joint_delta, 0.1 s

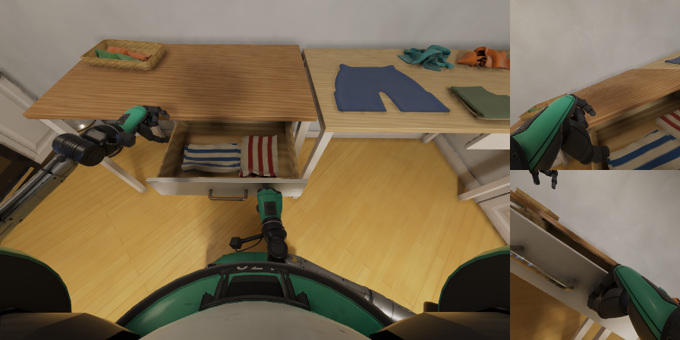R joints -1 29 -61 110 -69 -58 94, 363 -20 735, 59 10 -80, 81 0 59, 0, tips 15 40 124, 17 50 125, 7 43 73, -10 40 65, -21 39 59. L joints -8 57 2 118 44 -26 31, 519 284 907, 44 -34 -83, -88 -1 -47, 42, tips 15 -8 124, 15 -86 126, 6 -44 74, -10 -40 66, -22 -40 59. Torso joints 257. Base. Head 0 52. Camera 120 0 1295, 53 0 -85, 0 -100 0

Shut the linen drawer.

R515495504477493518520500t502518493i503483492m500500497r500500498l501500498 L501500499499500500500501t500500500i500500500m500500500r500500499l501500500 B500500500 E500500
